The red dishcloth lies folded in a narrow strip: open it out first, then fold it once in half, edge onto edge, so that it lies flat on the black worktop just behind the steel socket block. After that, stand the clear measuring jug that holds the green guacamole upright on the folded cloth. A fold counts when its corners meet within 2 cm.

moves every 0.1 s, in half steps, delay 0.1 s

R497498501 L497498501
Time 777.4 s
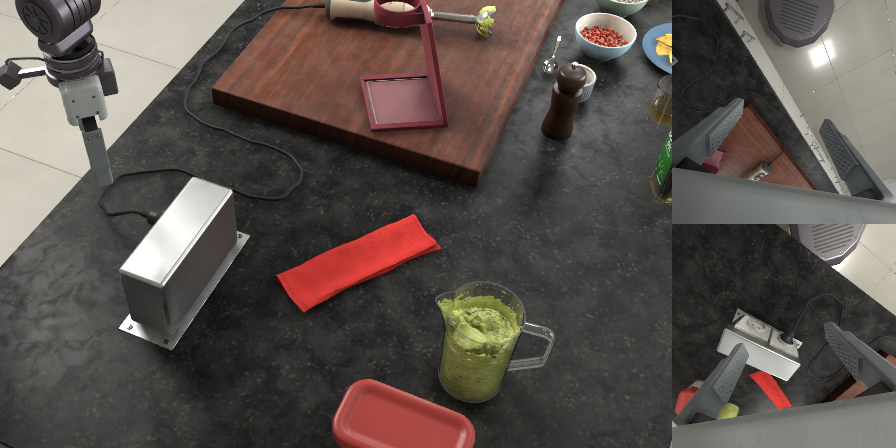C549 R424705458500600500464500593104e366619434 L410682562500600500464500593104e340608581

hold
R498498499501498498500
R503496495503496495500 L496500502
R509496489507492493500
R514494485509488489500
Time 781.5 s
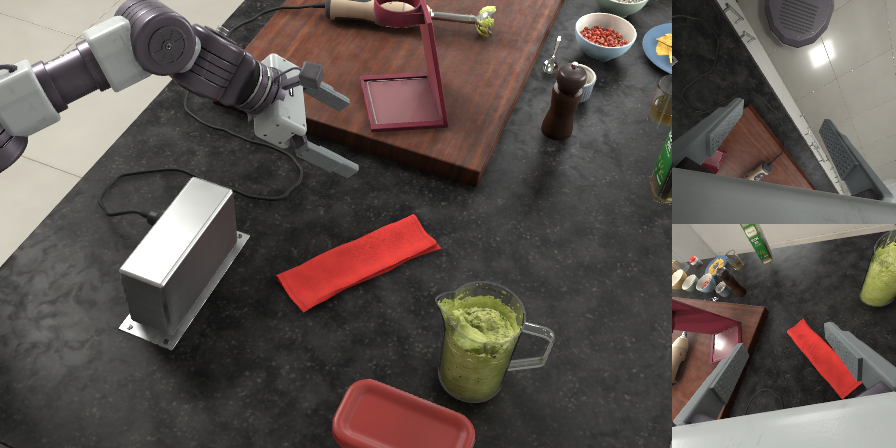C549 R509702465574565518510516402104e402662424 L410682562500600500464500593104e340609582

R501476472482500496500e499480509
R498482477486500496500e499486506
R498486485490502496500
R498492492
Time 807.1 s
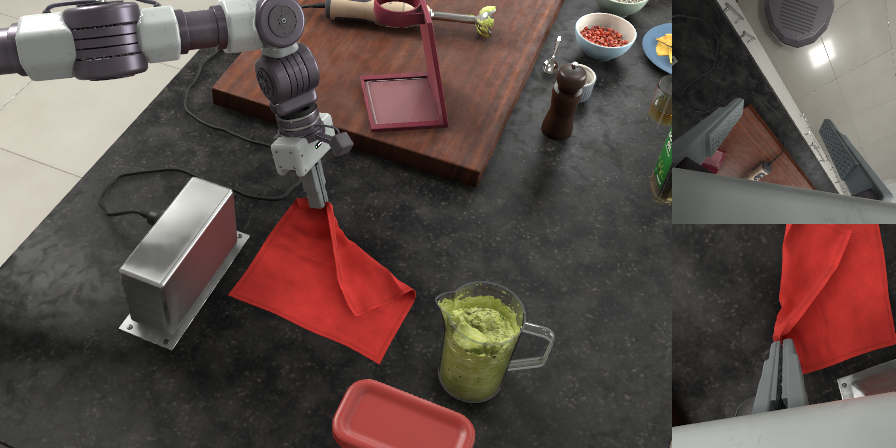C549 R501752476524592470454484413002e427673479 L410682562500600500464500593104e340608581

R523536542487504475526
R512518526492504483500
R501496514
R498484508
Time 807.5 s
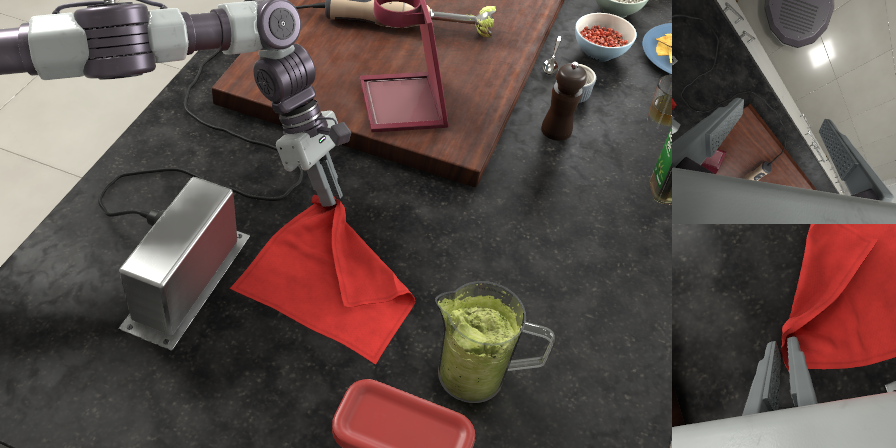C549 R506757483535586462449484415016e428679487 L410682562500600500464500593104e340608581

R499482506
R504460493503498495500
R506440471508498491500
R506444438514498492500
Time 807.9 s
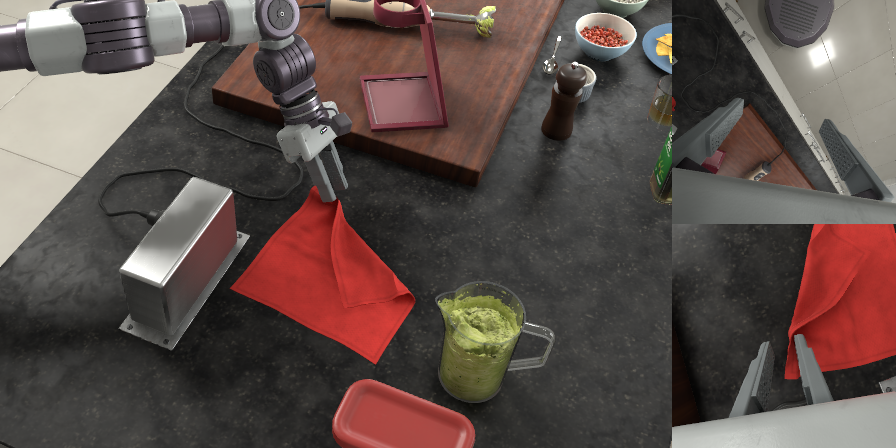C549 R507751483537586464450486415028e428677487 L410682562500600500464500593104e340608581

R504468411518500494500
R509488398514502492503
R517498400507508488500
R525506410497514482500
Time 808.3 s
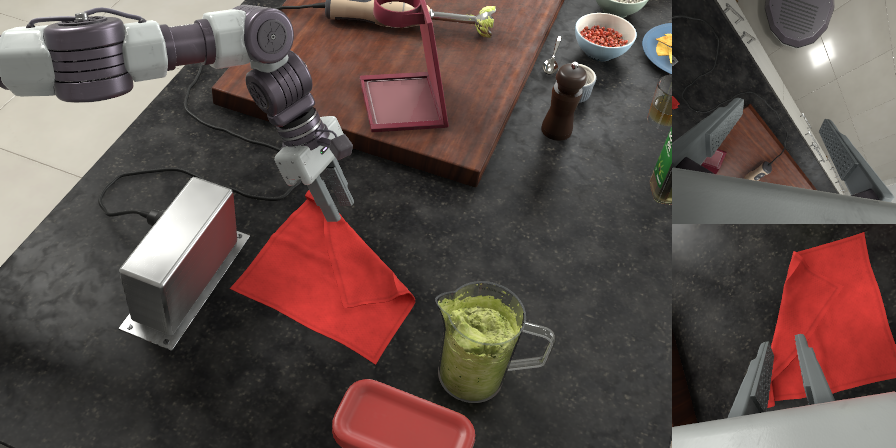C549 R509746465542587472448497414031e425670466 L409682561500600500464500593104e340608581

R529512419489520479500
R531516423484524476500
R531514427483522478500
R518508452489514484500
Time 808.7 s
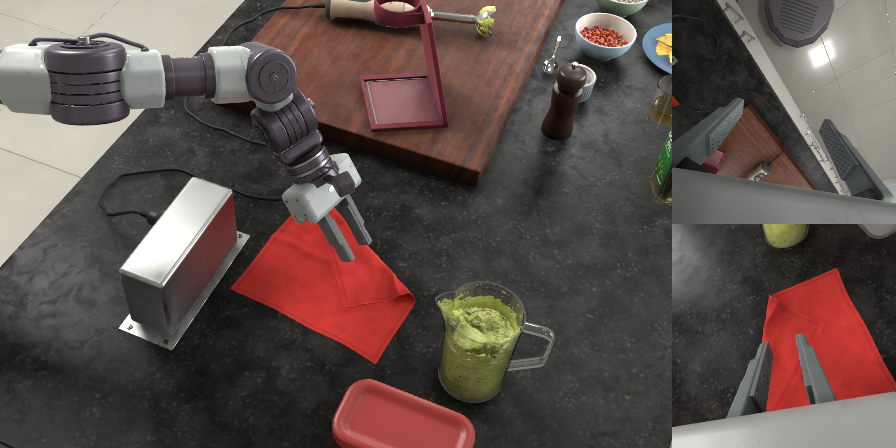C549 R516749448548578460437500423031e425675460 L410682562500600500464500593104e340608582

R504500482495506492500
hold
hold
hold
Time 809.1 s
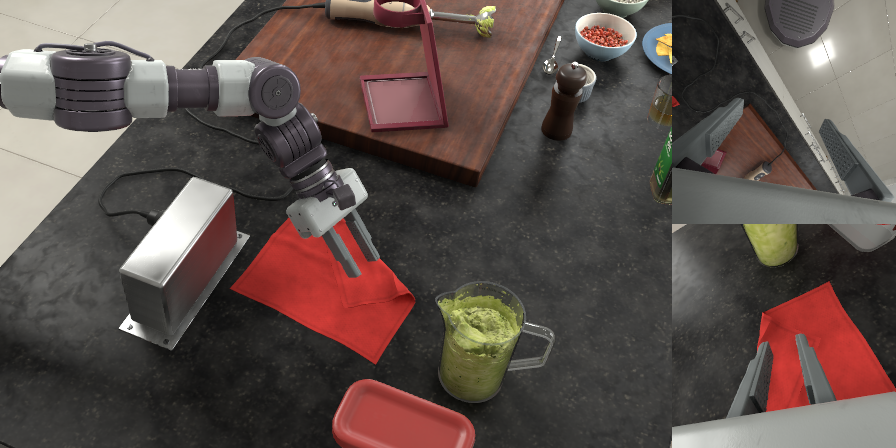C549 R518750444550574455433500425031e425678461 L410682562500600500464500593104e340608582

hold
hold
R497498501
R497498501
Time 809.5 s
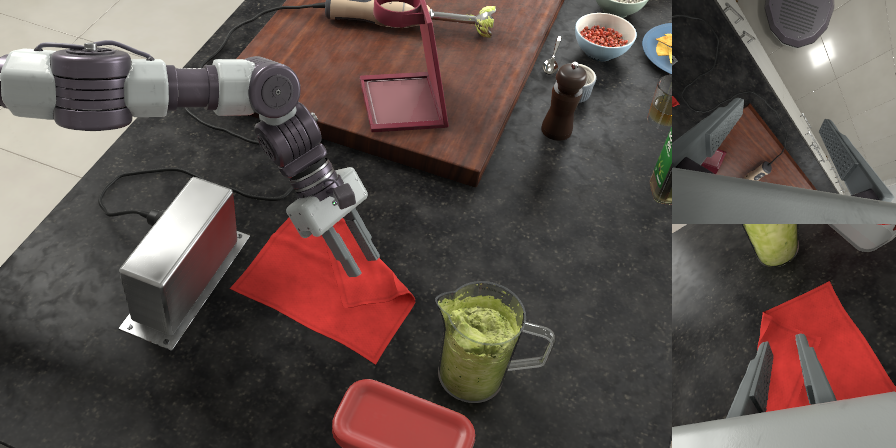C549 R518750444550574455433500425031e425678461 L410682562500600500464500593104e340608582

hold
hold
R476506497502512501497
R458518493504524505500
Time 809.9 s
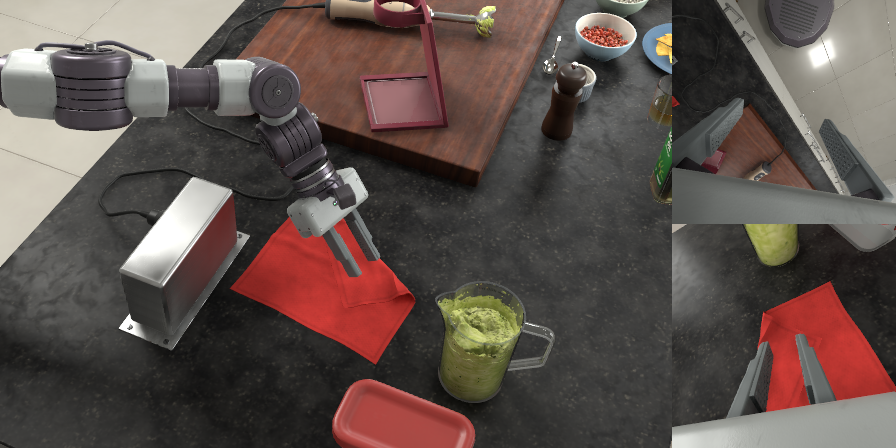C549 R518750444550574455433500426031e426678461 L410682562500600500464500593104e340608582

R458532493504524505500
R470540496503518502500
R484534499
R493522500500504500492
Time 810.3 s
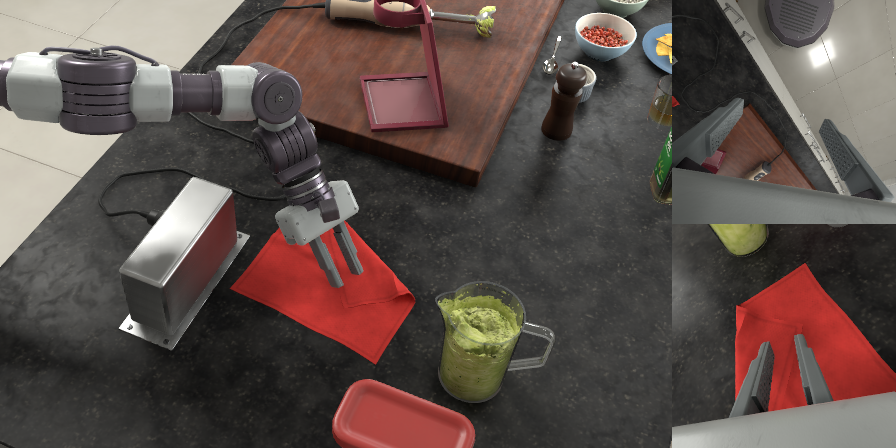C549 R511757443541577450423500436028e426682463 L410682562500600500464500593104e340608582

R499508502500500500500
R501502506500500500489
R503500507
R506500506500500500492
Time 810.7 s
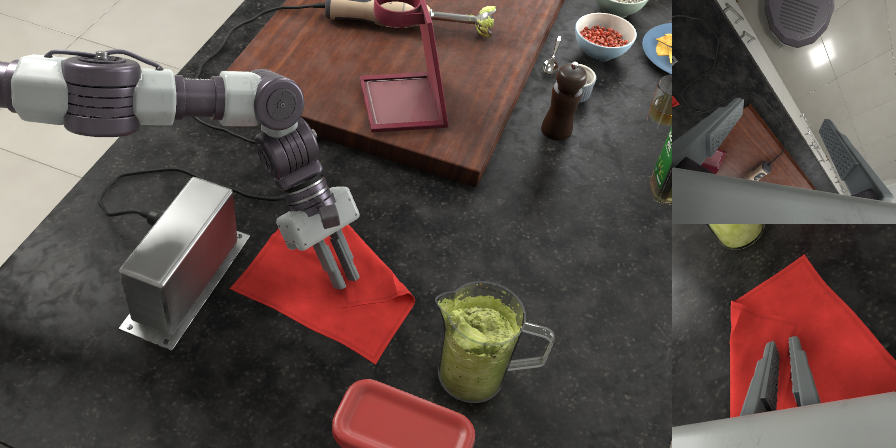C549 R512759443541577450422500437012e427684465 L409682562500600500464500593104e340608582

R504500505500500500494
R504500505
R502498504500500500495
R501498506
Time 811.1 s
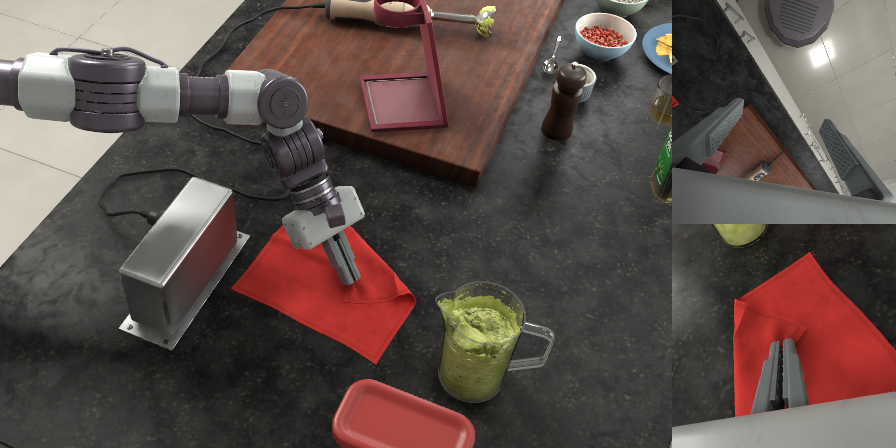C549 R513760444540577450422500437003e428686468 L410682562500600500464500593104e340608582

hold
R496496502
R496486500
R494478499
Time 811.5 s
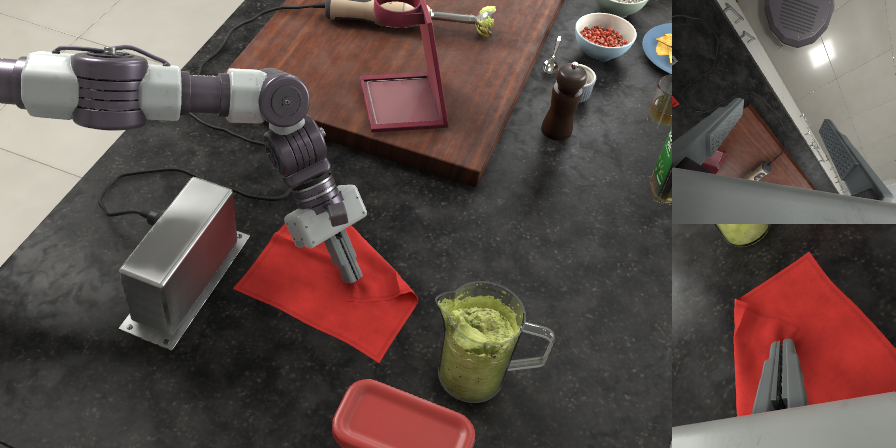C549 R514760444540577450422500437001e428687470 L410682562500600500464500593104e340608582

R493480500
R493490500
hold
hold
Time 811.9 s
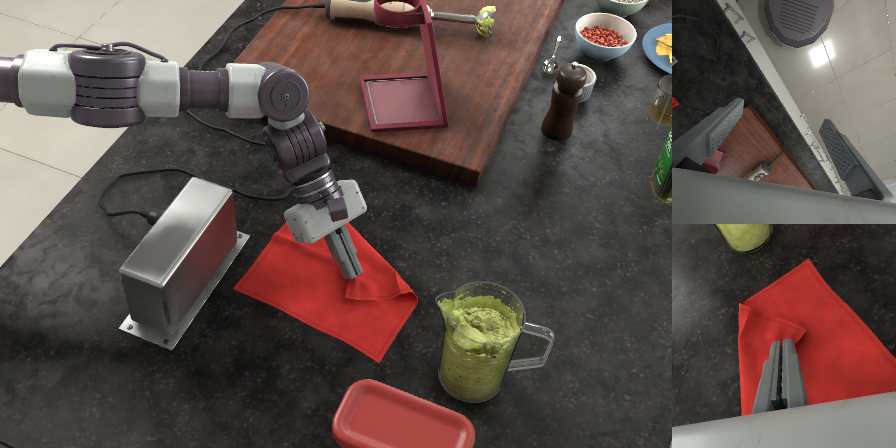C549 R514757444541577450422500437001e428685470 L409682562500600500464500593104e340608582

hold
R494496501
R496492502498498499500
R509474512497488498500
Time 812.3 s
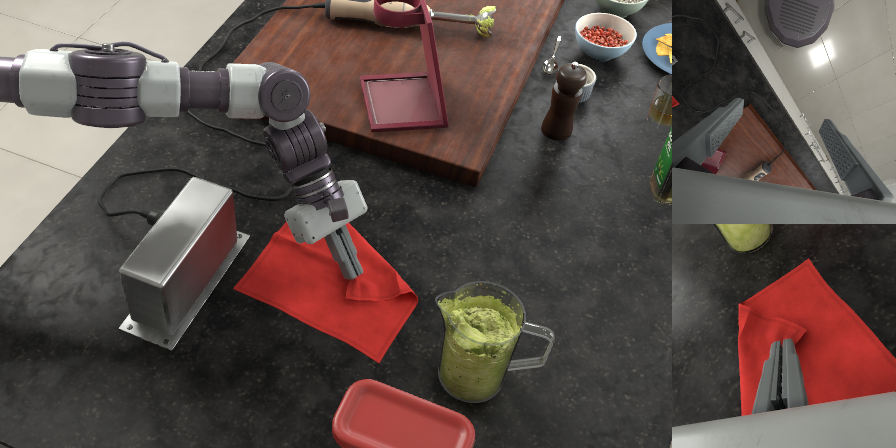C549 R514757444541577450422500437001e428685470 L410682562500600500464500593104e340608582

R522456521495478497500
R537448528491474495500
R546454533489472491500
R552464541488472488500
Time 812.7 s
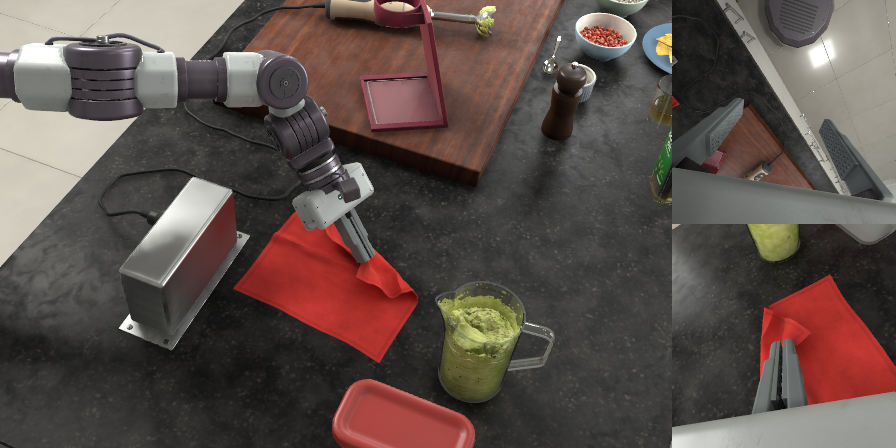C549 R520750448549574453432499426001e427681469 L409682562500600500464500593104e340608582

R555476541490472486500e502518515
R553492540489472484500
R551504539488474481500
R548518537488474478500
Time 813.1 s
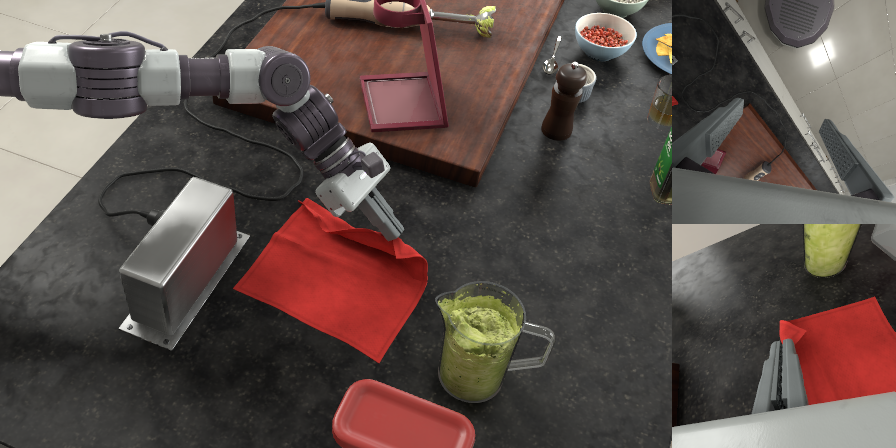C549 R531746455562566458446498416001e428683471 L410682562500600500464500593104e340608582

R545526537488474478500
R537536532485476479500
R530538528487478480526e498564503
R513530513495484490500e496546491
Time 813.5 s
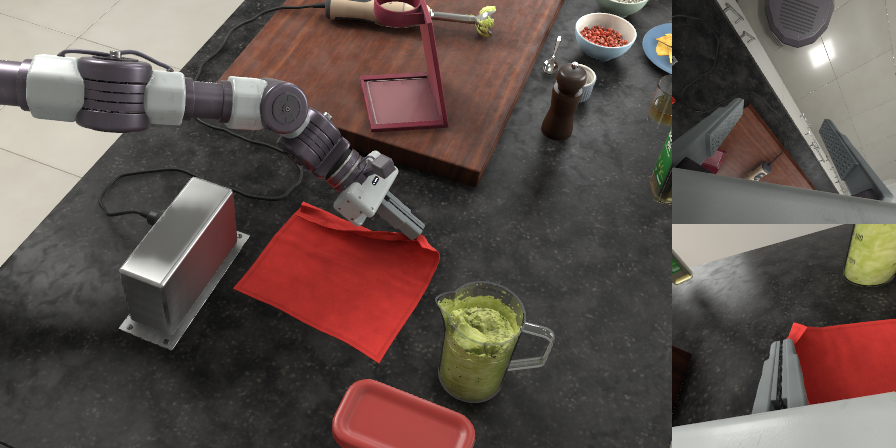C549 R541751462577553464460496408001e428690473 L410682562500600500464500593104e340608582

R499512494506490501500
R490500489512494507500
R487498490514496508500
R488500493513496510500
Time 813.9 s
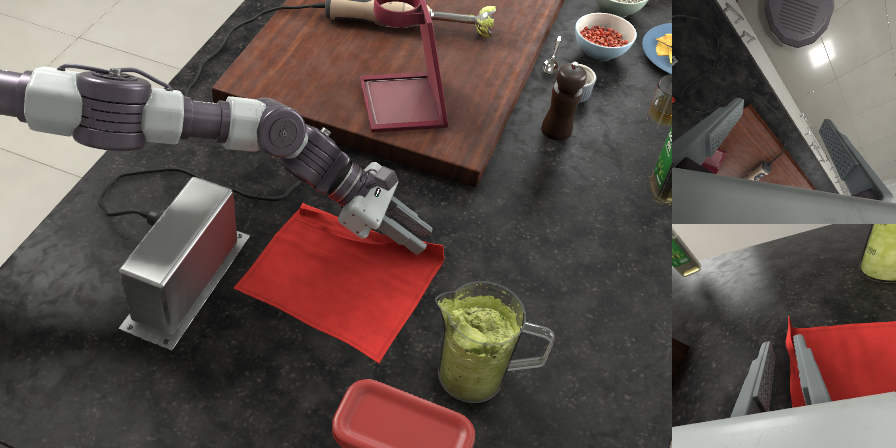C549 R543755463580552471468498405026e428694469 L410682562500600500464500593104e340608582

R490500496511496509500
R495502511506498501500
R502502527504500493500
R505502541502500489500
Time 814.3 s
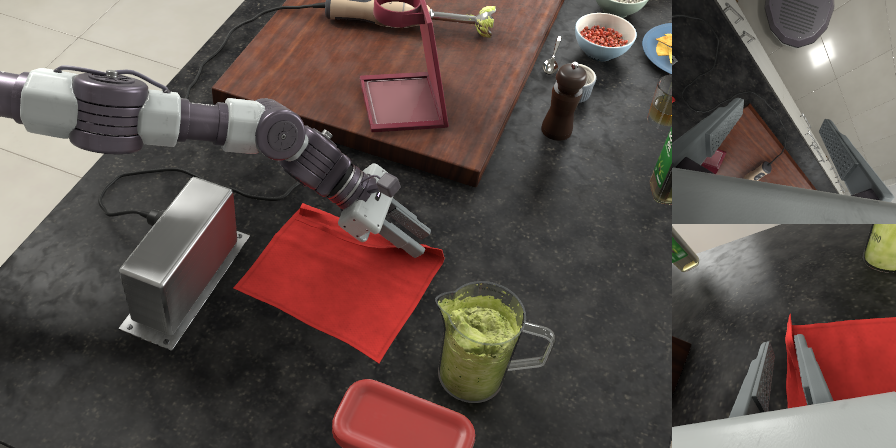C549 R542756463579557477470503405028e427693466 L410682562500600500464500593104e340608582

R505498541500500488500
R505496541500500488500
R503490537502500489500
R487464513502500501500
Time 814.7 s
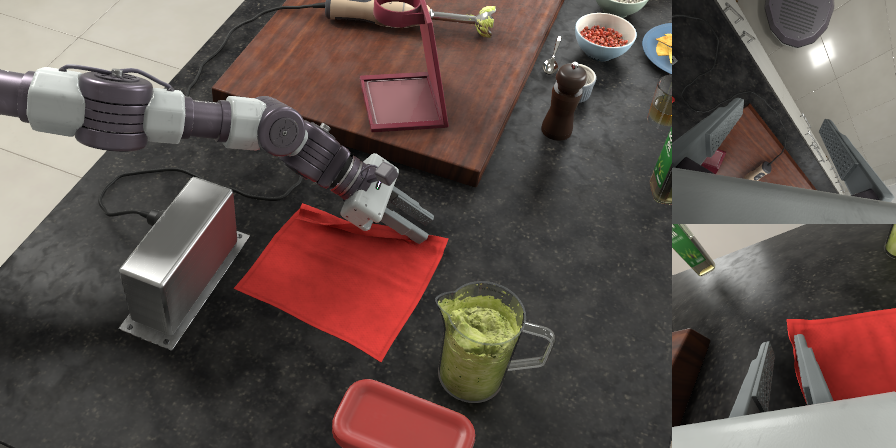C549 R544757471583551477470507405028e428696471 L410682562500600500464500593104e340608582

R467440489504502517500
R441444462507504528500
R422472452508504536500
R413488444507506537500
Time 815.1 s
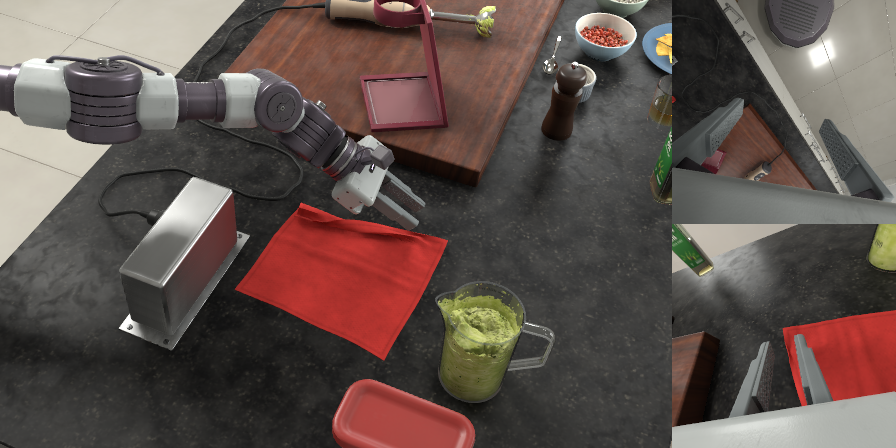C549 R537748468576561478468506406028e427686464 L409682562500600500464500593104e340608582

R413490444509506539503
R410490444509506539503
R408490443509506539500
R407490445509506539500
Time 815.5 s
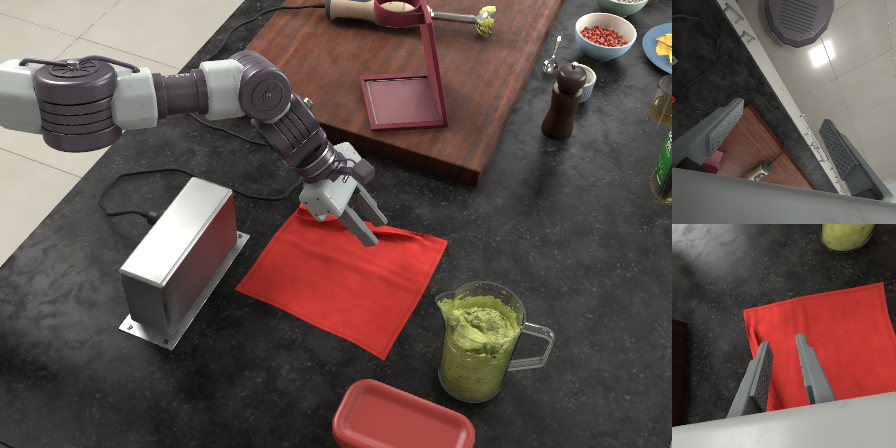C549 R523747458560577480464504407031e423678452 L410682562500600500464500593104e340608582

R404492446509506539500
R400502452512504538500e486480477
R395516456515502537500
R392522457515502537500
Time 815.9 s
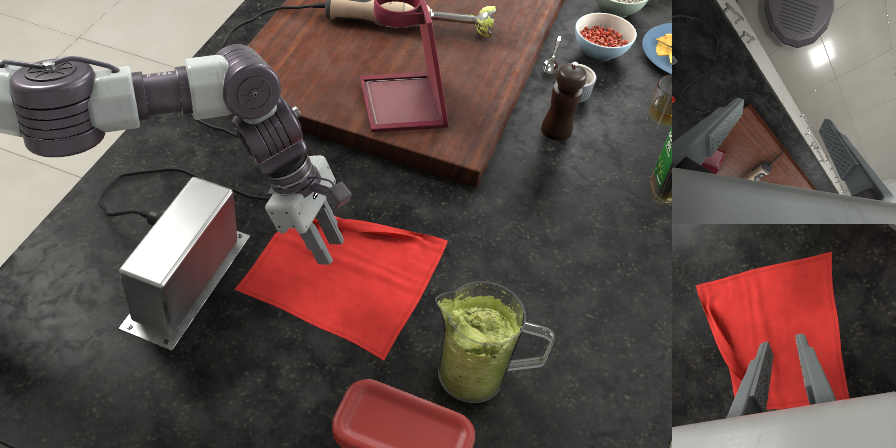C549 R502746447536592485460500408031e419673445 L410682562500600500464500593104e340608582

R391522459515502537500e485494474
R390522461515500537500e486492477
R395520464514500534500e488492481
R431512479510500522500
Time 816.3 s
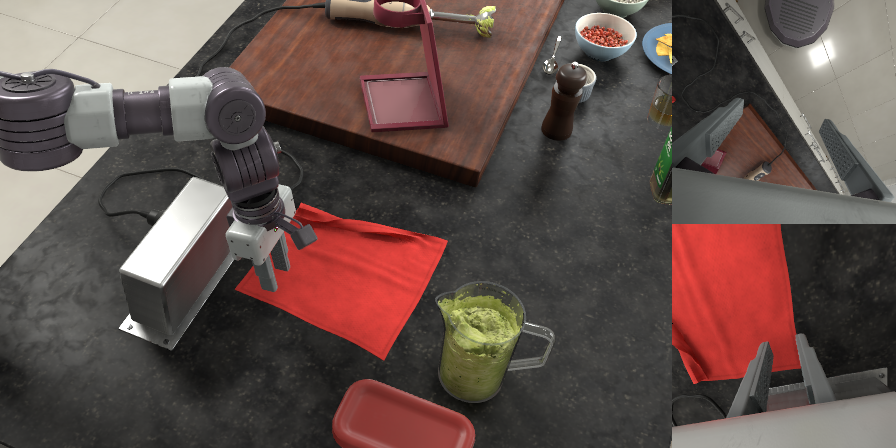C549 R485751440515599493460500408031e415671438 L410682562500600500464500593104e340608582

R468502492
hold
hold
hold
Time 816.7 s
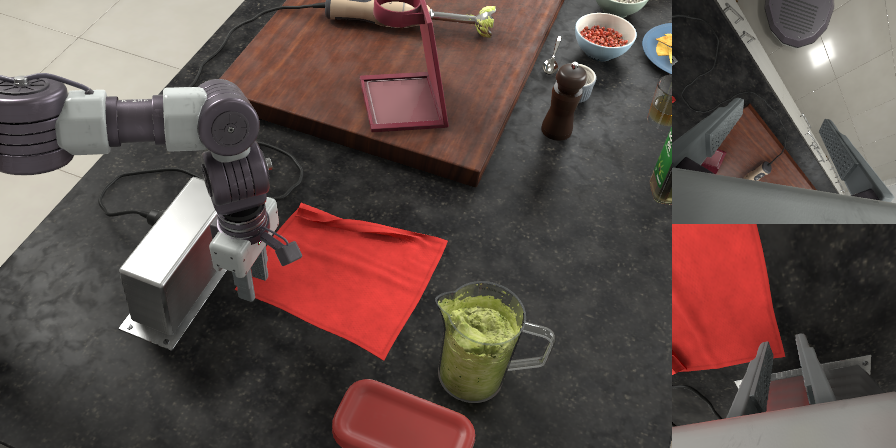C549 R476752437506600498460500408031e413671435 L410682562500600500464500593104e340608582

hold
hold
R494498499
hold
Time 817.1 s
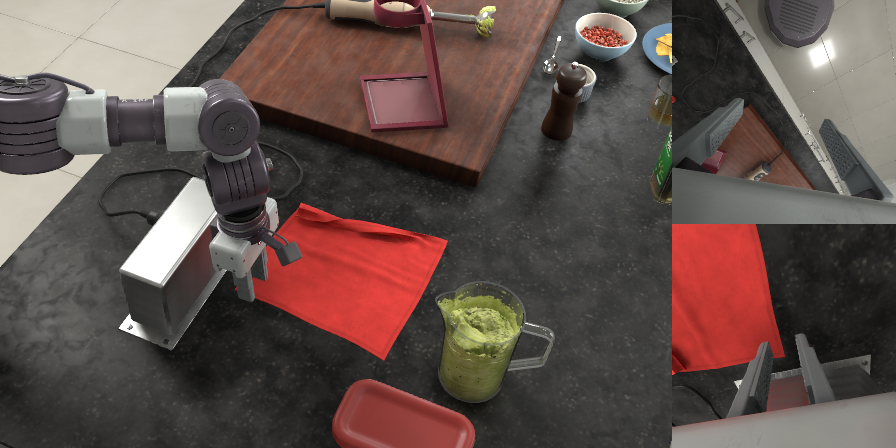C549 R476752437505600498460500408031e413671435 L410682562500600500464500593104e340608582

hold
hold
R509498524
R522500549499498497500
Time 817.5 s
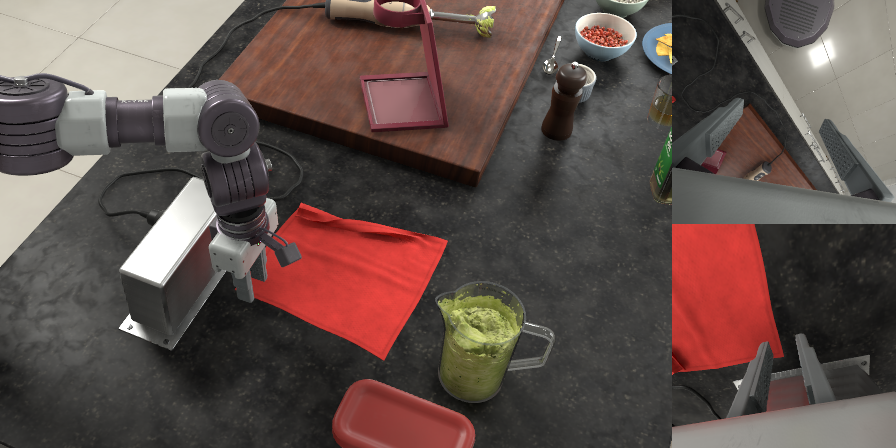C549 R476752437505600498460500408031e413671435 L410682562500600500464500593104e340608582

R531502564498496496500
R532502562497498493497
R532502562497498493500
R529502560499498494500
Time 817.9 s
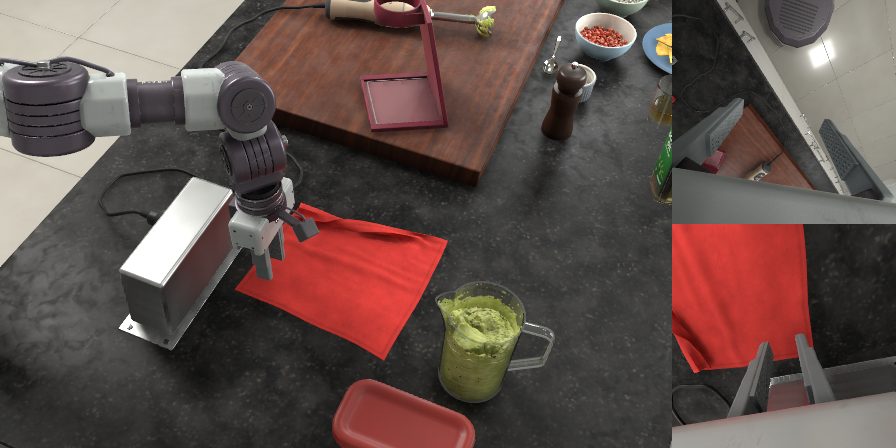C549 R482753447508600497461500408030e418671443 L410682562500600500464500593104e340608582

R529502560499498494500
R532500559499498494500
R532500562497498493500
R530502561497498493500
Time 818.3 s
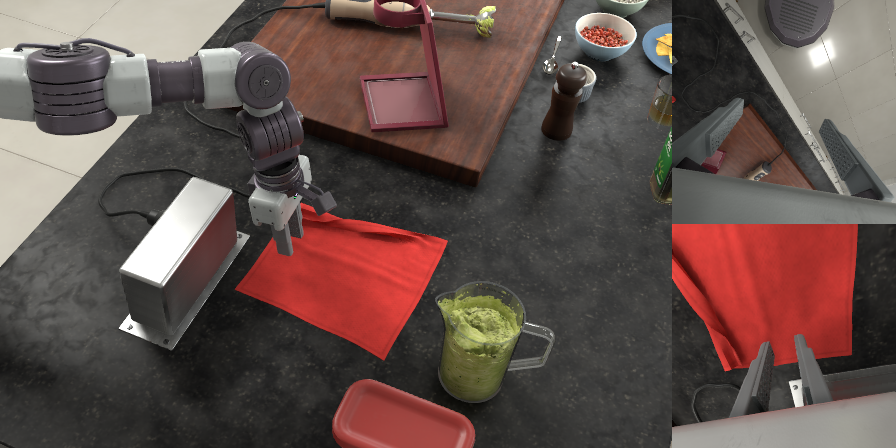C549 R490754460511599495463500407028e422672453 L409682562500600500464500593104e340608582

R530502561497498493500
R528504557499496494500
R523516547
R513530532499498497500
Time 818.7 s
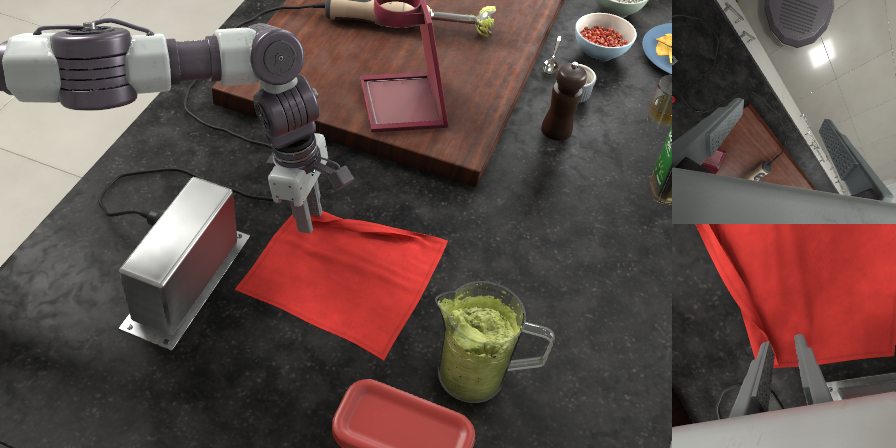C549 R497755472515599494465500407028e426674466 L410682562500600500464500593104e340608582

R504530517499500497500
R499520506499500497492
R496508502
R498502508500500500484
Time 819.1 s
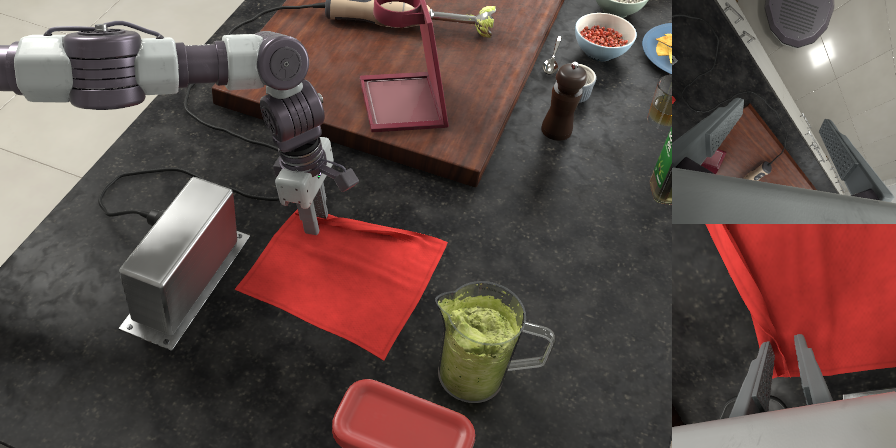C549 R499761475516598494465500406025e427678471 L410682562500600500464500593104e340608582

R498500511500500500500
R498500511500500500493
R498502508500500500489
R498502508
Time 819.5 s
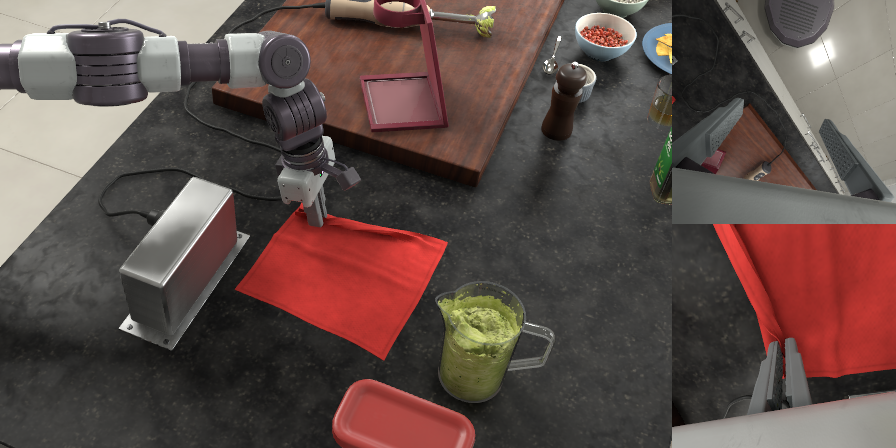C549 R499761477516599494465500406003e428680474 L410682562500600500464500593104e340608582

R498500508
R496498507
hold
R493496500
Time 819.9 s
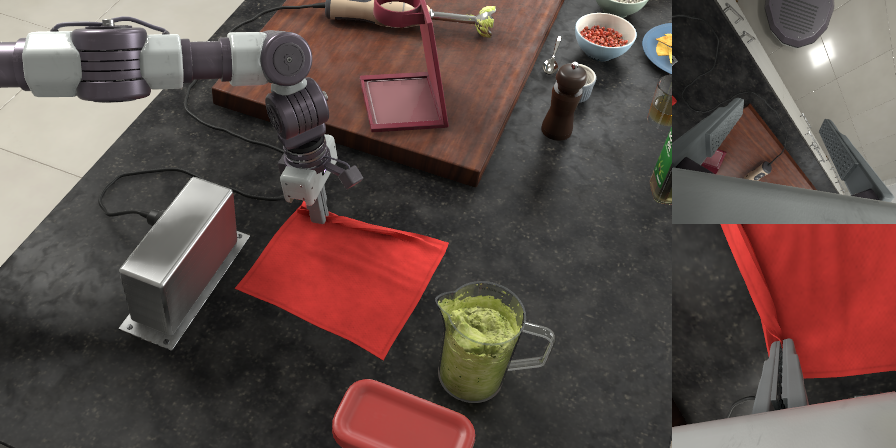C549 R500762478516599494465500406002e428681477 L410682562500600500464500593104e340608582

R493486500
R493478500
R493480500
hold
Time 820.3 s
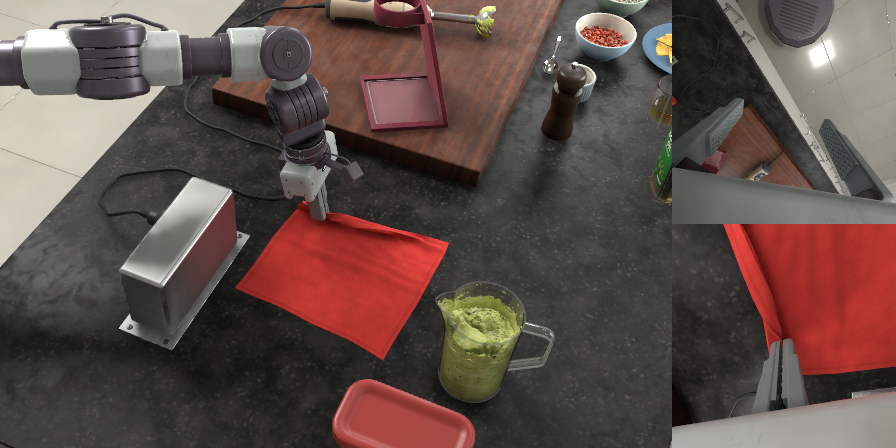C549 R500759478516599494465500406002e428680477 L410682562500600500464500593104e340608582

hold
hold
hold
hold
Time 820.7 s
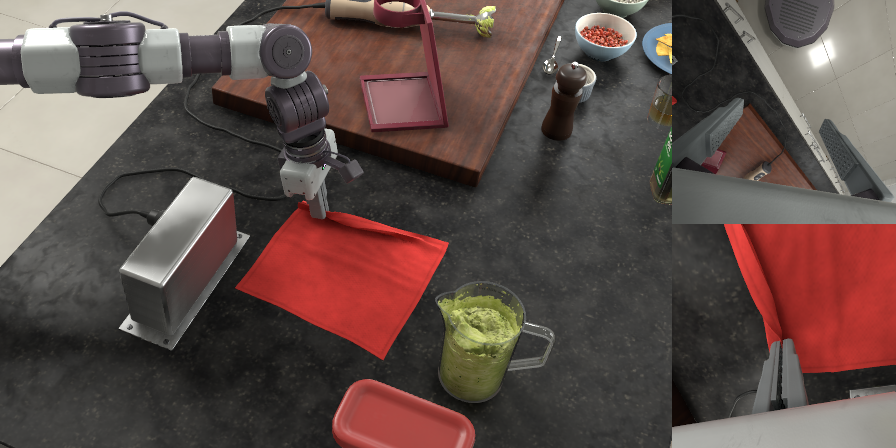C549 R500759478516599494465500406002e428679477 L410682562500600500464500593104e340608582

R492498502
hold
R492498502
hold
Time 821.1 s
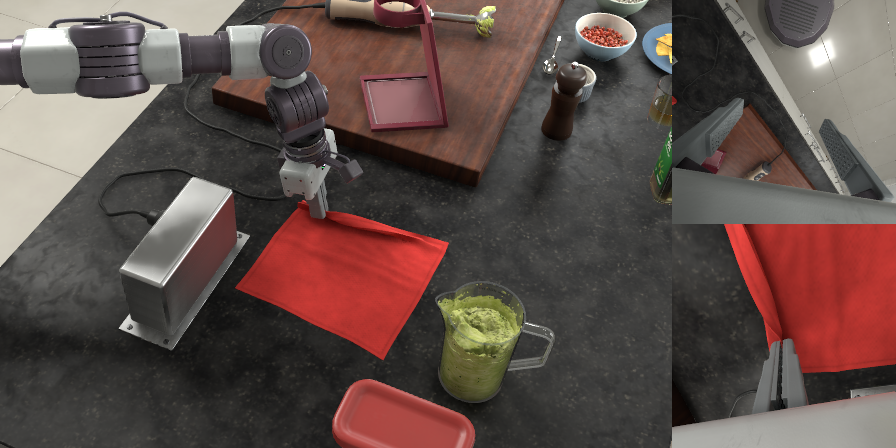C549 R500759478516599494465500406002e428679477 L410682562500600500464500593104e340608582

hold
R499480513491502492500
R505466526484504483500
R511468542481506481500
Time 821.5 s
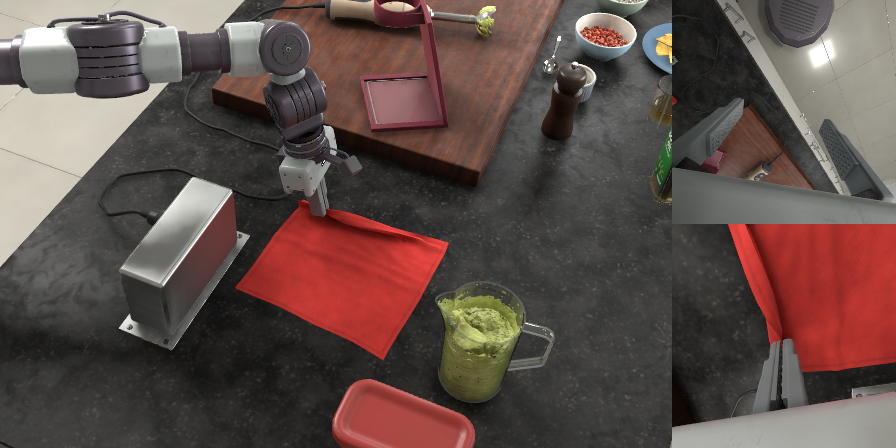C549 R501757480519598491464498407002e428678476 L410682562500600500464500593104e340608582

R515486544481508481500
R517510545480510483500
R513526536484508483526
R503524518496504491500
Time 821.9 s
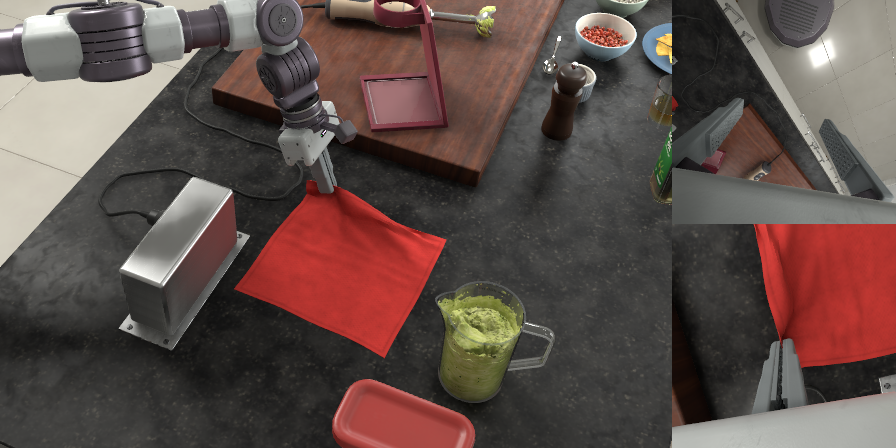C549 R504756488530593476458491410002e428677483 L409682562500600500464500593104e340608582

R496508500510500499500
R490498489517498506500
R487498490521496508500
R487498494521496508500
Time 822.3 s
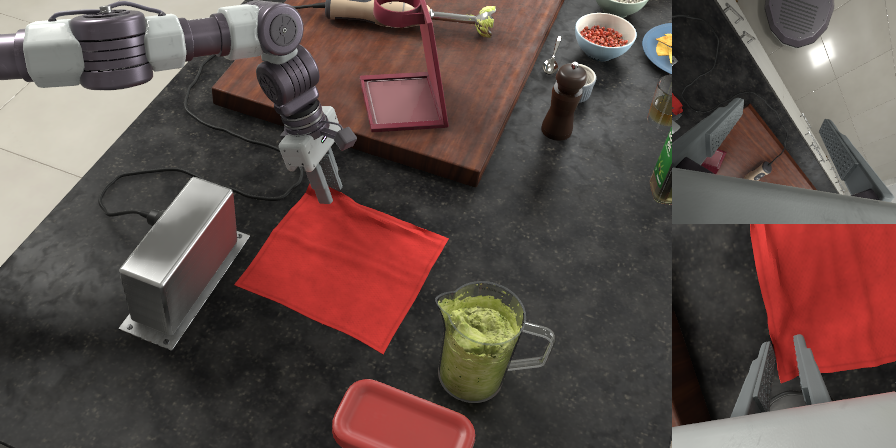C549 R504759488530594482458496409028e428678481 L409682561500600500464500593104e340608581

R491498499519496507500
R500500512513496501500
R507504528505498496500
R510502537502500492500
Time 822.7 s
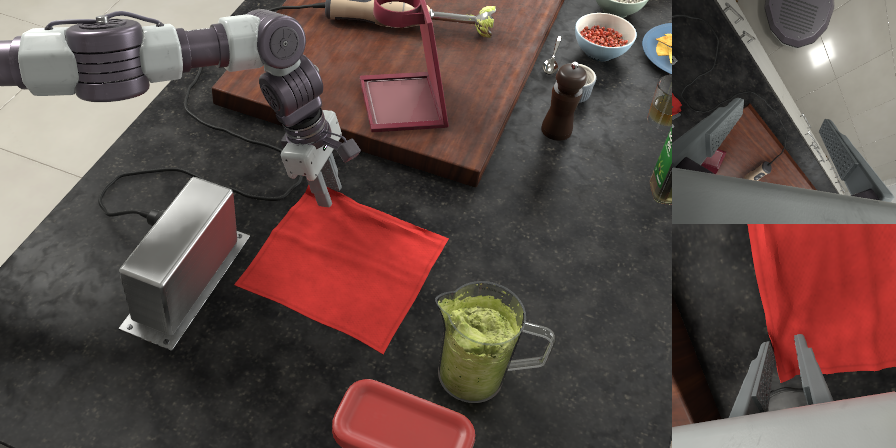C549 R505759489527596494460506408028e428678476 L410682562500600500464500593104e340608582

R513500541501500491500
R511498540501500491500
R510492534501500491500
R500464507502500497500
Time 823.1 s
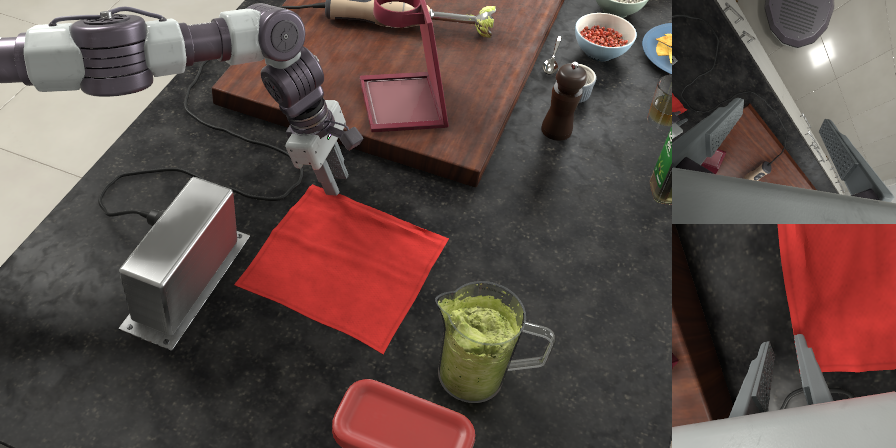C549 R508760497532594494460508409028e428680480 L410682562500600500464500593104e340608582

R485438474499500502500
R470442439498500508500
R460466416497500512500
R455482402498500515500
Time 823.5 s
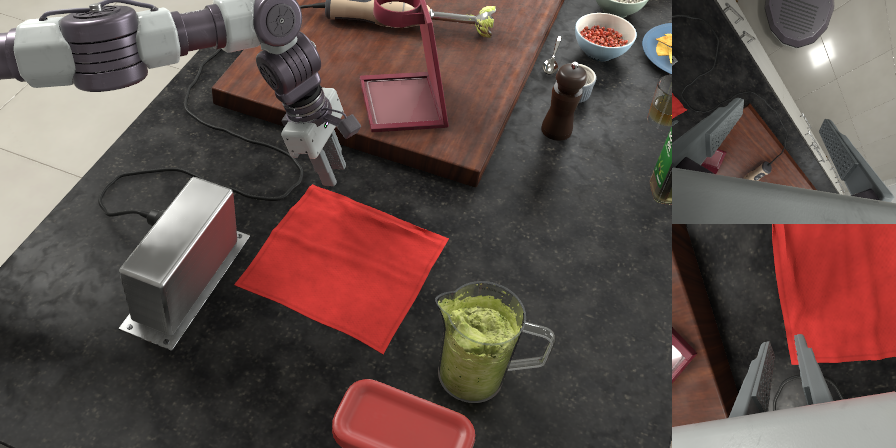C549 R505750490531595494460507408028e427674476 L409682562500600500464500593104e340608582

R455486402498500515500e486482442
R453488405498500515500e487482449
R452490407499502513500
R447498411502502513500
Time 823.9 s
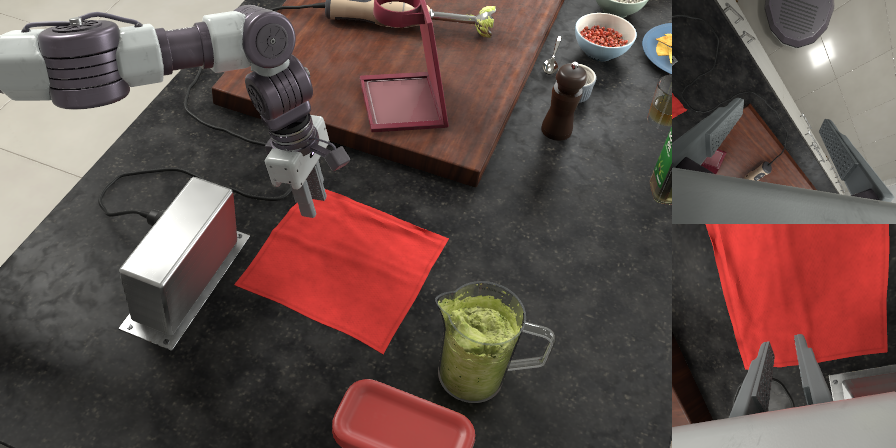C549 R497748471521598493460502408028e424670462 L410682562500600500464500593104e340608582

R442510410503500514500
R441514412503500514500
R440516414503500514500
R439514416506500513500
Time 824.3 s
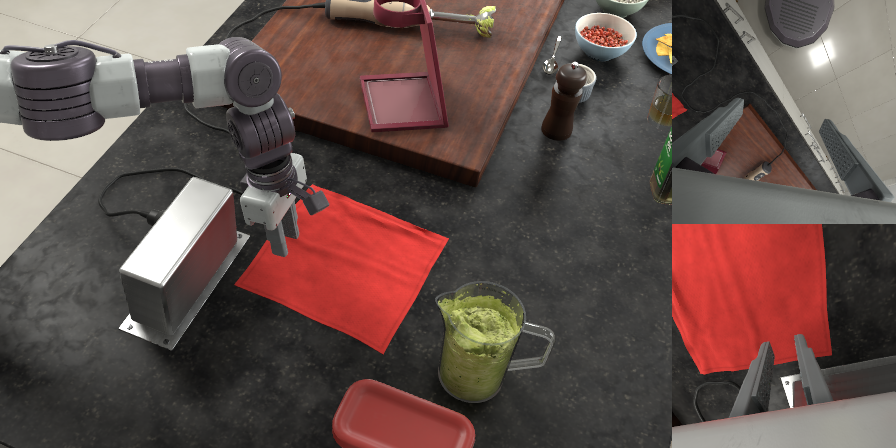C549 R486750452512599495460500409028e420669448 L409682562500600500464500593104e340608582

R443512420506500513500
R462506448
hold
hold
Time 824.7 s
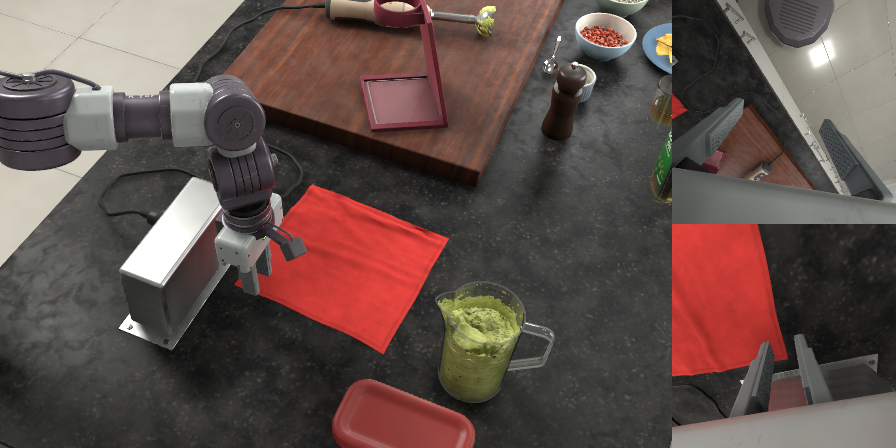C549 R477752439505600498460500408028e415671438 L409682561500600500464500593104e340608582

hold
hold
hold
R498498499
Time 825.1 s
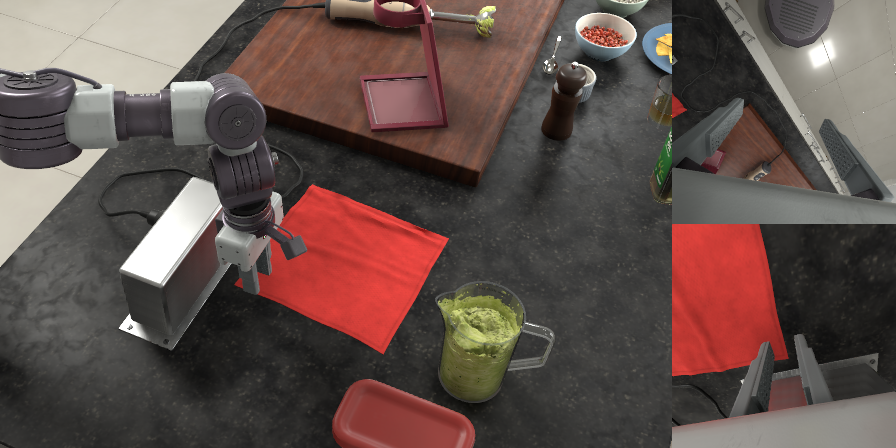C549 R477752439505600498460500408028e415671438 L410682562500600500464500593104e340608582

hold
hold
hold
R493512512502500501500
